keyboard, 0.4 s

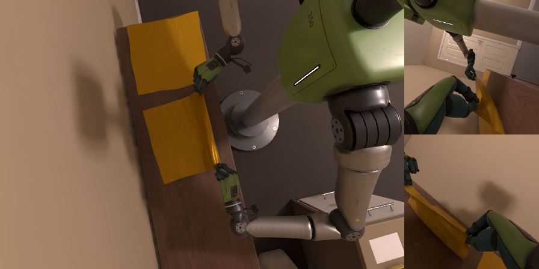R -18 772 260, -41 79 -46, -63 -61 -47, 0, tips 15 42 125, 26 49 125, 5 49 126, -10 43 56, -22 42 51. L 59 773 -58, -53 65 54, -24 49 -83, 0, tips 16 -41 125, 25 -49 125, 8 -49 126, -10 -43 56, -22 -42 51. Camera 885, -1 100 10, 100 1 0

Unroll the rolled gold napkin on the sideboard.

R> d47 f44 w12 k1 q4 j2 L> d47 f43 w11 k1 e1 j2
